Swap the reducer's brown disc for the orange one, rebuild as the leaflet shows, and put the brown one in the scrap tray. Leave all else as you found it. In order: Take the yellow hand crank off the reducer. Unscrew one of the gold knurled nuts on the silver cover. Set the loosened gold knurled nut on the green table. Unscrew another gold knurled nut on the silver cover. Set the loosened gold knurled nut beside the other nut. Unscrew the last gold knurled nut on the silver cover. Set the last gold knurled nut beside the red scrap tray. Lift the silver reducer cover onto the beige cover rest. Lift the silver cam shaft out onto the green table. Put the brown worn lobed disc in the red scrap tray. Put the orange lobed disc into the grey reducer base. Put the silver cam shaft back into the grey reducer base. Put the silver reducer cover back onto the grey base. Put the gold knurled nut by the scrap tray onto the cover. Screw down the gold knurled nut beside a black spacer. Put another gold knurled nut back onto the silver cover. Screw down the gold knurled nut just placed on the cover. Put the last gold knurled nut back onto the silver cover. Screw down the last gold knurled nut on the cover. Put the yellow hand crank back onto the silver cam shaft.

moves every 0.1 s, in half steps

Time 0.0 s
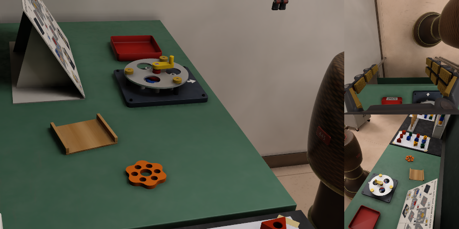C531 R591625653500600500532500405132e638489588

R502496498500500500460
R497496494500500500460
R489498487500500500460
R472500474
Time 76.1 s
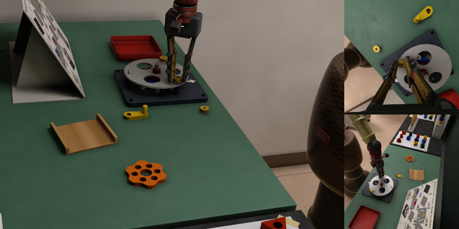C531 R518654564500600500401500515023e592509559

R502498498502386500500
R502498498500386500500
R502498496500386500500
R502498496500386500500
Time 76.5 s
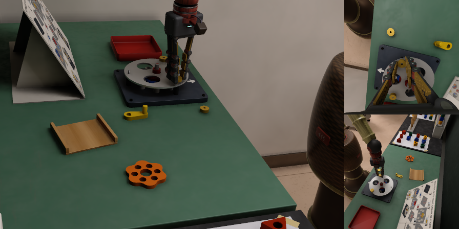C531 R518654564500600501422500437023e592509559

R502498496500384500500
R504498496500384498500
R504498496500386498500
R504498496500386498500
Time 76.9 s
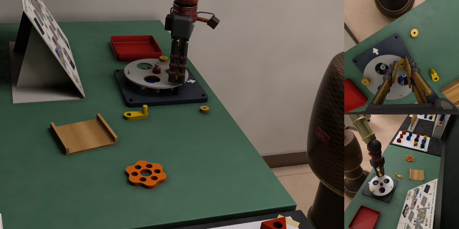C531 R518654564500600500493500400023e592509559

R504498496500386500500
R504498496500386500500
R504498496500386500500
R504498496500386500500
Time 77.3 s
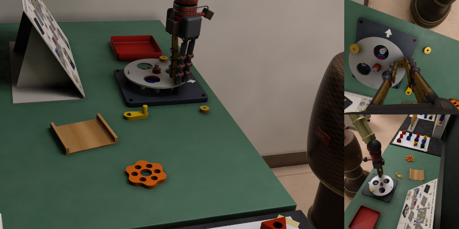C531 R518654564499600500569500427023e592509559

R504498496500386500500
R506498497500386500500
R506498497502386500500
R504498498502386500500
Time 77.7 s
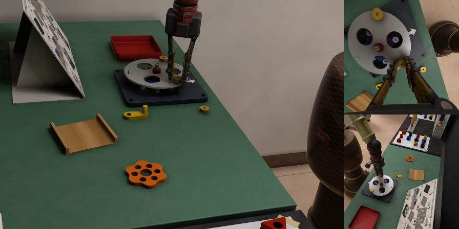C531 R518654563499600500600501501023e592509559

R504498498500386498500
R504498498500386498500
R504498498500386500500
R504498498500386500500
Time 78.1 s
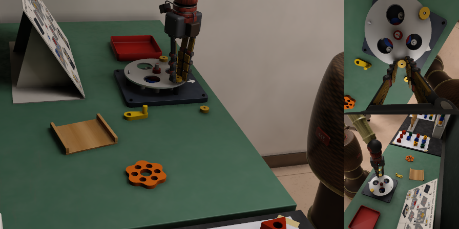C531 R518654563500600500567500574023e592509559

R504498498500394500500
R504496498500432500500
R504494500500474500500
R504492500
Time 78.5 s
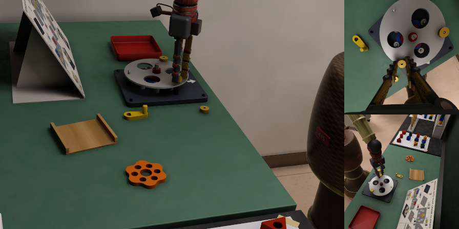C531 R518653563500600500533500595023e592509559

R504490498500500500500
R504490498
hold
hold
hold
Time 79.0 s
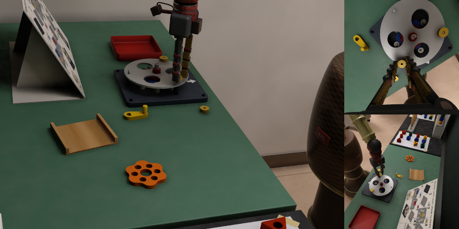C531 R518653563500600500532500595023e593509559

R502486500
R504474498500502500500
R507460493500512500500
R513458485500524500500
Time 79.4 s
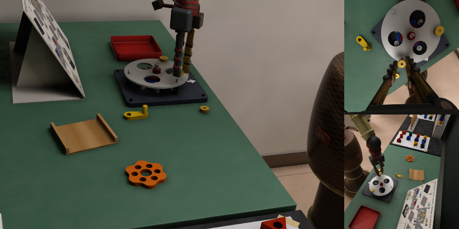C531 R519649563500600500535500594023e595506559

R520468476500546500500
R529484464500566500500
R538494453500588500500
R543496445500602500500
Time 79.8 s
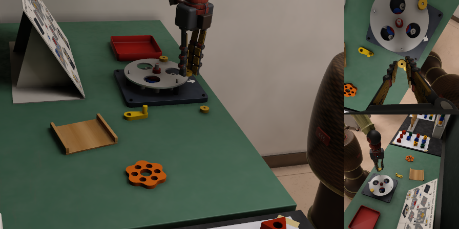C531 R525645555500600500579500561023e600502555

R547496440498608500500
R549496440498610500500
R547496442498612500500
R547496444498608500500
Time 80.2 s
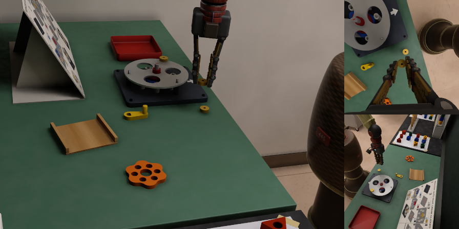C531 R535645542499600500599501487023e606499550

R542500451498596500500
R536508459500582500500
R524526472498560498500
R516546481498538498500
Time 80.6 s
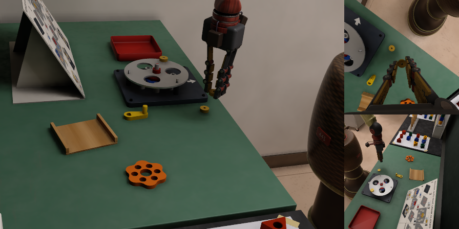C531 R541649534500600500579500439023e609498546

R509568493498520500500
R504580498
R504570502
R502550502
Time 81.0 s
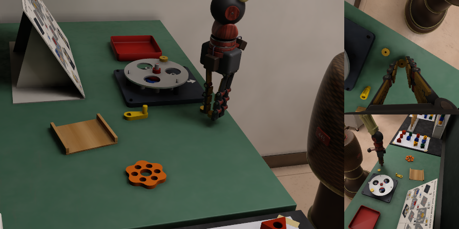C531 R542663534500600500575500434023e600506544

R502530502
R504518500500500500517
R502508500
hold
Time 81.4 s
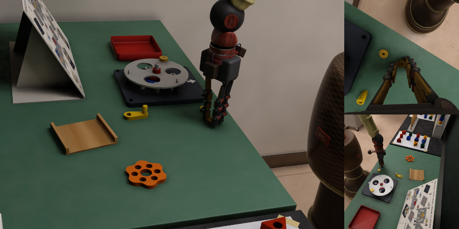C531 R542668534500600500575500434024e597509543

hold
hold
hold
hold
hold
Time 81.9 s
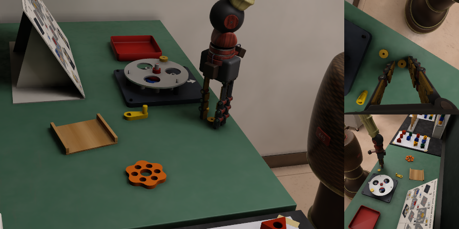C531 R542668534500600500576500434040e597510543

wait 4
R502498502
hold
hold
R500496502
hold
R502494502
R502486500
R502472500
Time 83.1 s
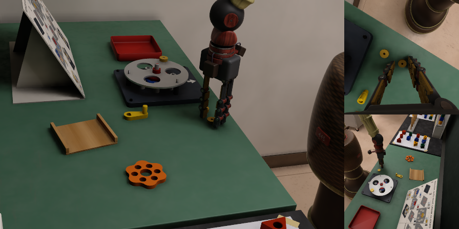C531 R542667534500600500576500434040e597509543

R502448500
R502426502
R500412504500502500500
R499414506500506500500
